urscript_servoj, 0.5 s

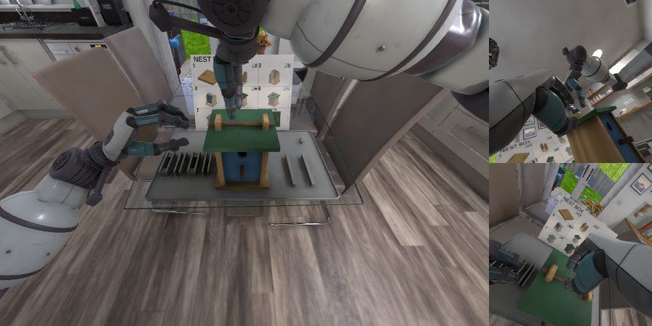R joints 131 30 -75 120 64 -101 83, 665 32 254, 0 0 -100, 100 1 0, 25, tips 22 35 153, 30 80 155, 6 81 155. L joints 41 50 -6 123 155 -36 -86, 606 155 215, 35 -90 -24, -7 23 -97, 33, tips 21 -31 153, 30 -85 155, 6 -85 155. Torso joints 279. Base. Head 0 46. Camera 259 0 469, 69 0 -72, 0 -100 0
servoj([2.2822, 0.5206, -1.3083, 2.0946, 1.1221, -1.7674, 1.4552]) # right
rq_move(202) # right
set_thumb([0.022, 0.035, 0.153]) # right
set_index([0.030, 0.080, 0.155]) # right
set_middle([0.006, 0.081, 0.155]) # right
servoj([0.7178, 0.8679, -0.0979, 2.1456, 2.7131, -0.6327, -1.5056]) # left
rq_move(184) # left
set_thumb([0.021, -0.031, 0.153]) # left
set_index([0.030, -0.085, 0.155]) # left
set_middle([0.006, -0.085, 0.155]) # left
set_torso([0.279])
set_base([0.000, 0.000, 0.0000])
set_head([0.0011, 0.8023])

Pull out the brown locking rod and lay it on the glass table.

servoj([2.2827, 0.5202, -1.3089, 2.0932, 1.1220, -1.7678, 1.4540]) # right
rq_move(201) # right
set_index([0.030, 0.081, 0.155]) # right
servoj([0.4435, 0.5056, -0.0500, 2.3439, 2.5989, -0.4589, -1.7803]) # left
